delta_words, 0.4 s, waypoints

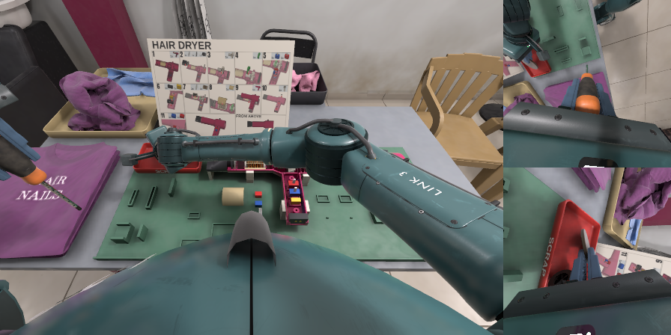R -258 446 417, -49 64 59, -41 -77 49, 5. L -332 225 190, 0 100 1, -50 1 -86, 29. Base. Head 0 52. Camera 509, 0 78 62, 100 0 0

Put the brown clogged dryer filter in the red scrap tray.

R right 0 tipaway 0 open 11 L right 1 up 1 close 29 B499500500
